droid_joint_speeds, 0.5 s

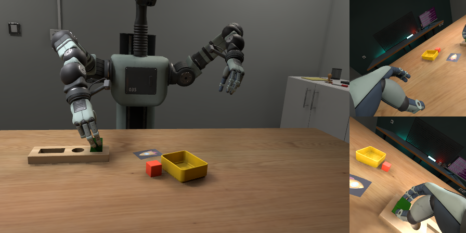R joints 121 20 38 61 24 -25 -22, 701 -174 49, 1 31 -95, 100 -1 1, 25, tips 14 20 105, 20 57 105, 5 57 105, -9 36 47. L joints 163 45 28 105 34 -17 -20, 542 248 169, 12 -33 -94, -99 -5 -11, 60, tips 13 -3 105, 20 -75 105, 6 -75 106, -8 -34 55. Torso joints 549. Camera 1483 -137 332, -94 21 -26, 21 98 6

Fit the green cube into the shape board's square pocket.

[0.02, -0.01, 0.00, -0.01, 0.01, -0.02, 0.00, 0.87, 0.000, 0.000, 0.000, 0.000, 0.000, 0.000, 0.000, 0.000, 0.000, 0.000, 0.000, 0.000, 0.00, 0.00, 0.00, 0.00, 0.00, 0.00, 0.00, 0.26, 0.000, 0.000, 0.000, 0.000, 0.000, 0.000, 0.000, 0.000, 0.000, 0.000, 0.000, 0.000, 0.000]
